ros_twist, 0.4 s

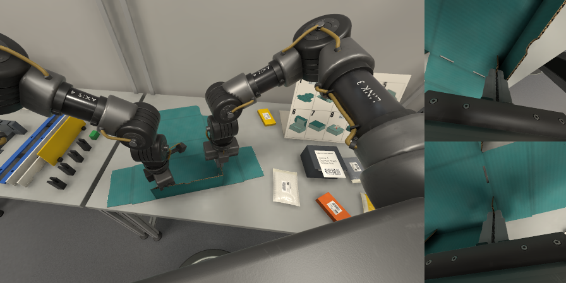R 449 -130 74, 0 0 -100, -5 -100 0, 2. L 418 68 76, 0 -1 -100, -97 -25 0, 2. Head -14 52. Camera 121 -19 651, 60 -15 -79, -24 -97 0

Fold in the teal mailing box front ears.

right_twist: {linear: {x: -0.007, y: 0.052, z: 0.000}, angular: {x: 0.00, y: 0.00, z: 0.92}}
right_gripper: {position: 0.001}
left_twist: {linear: {x: 0.044, y: 0.017, z: 0.001}, angular: {x: 0.02, y: 0.00, z: 0.86}}
left_gripper: {position: 0.000}
head: {pan: 0.00, tilt: 0.00}
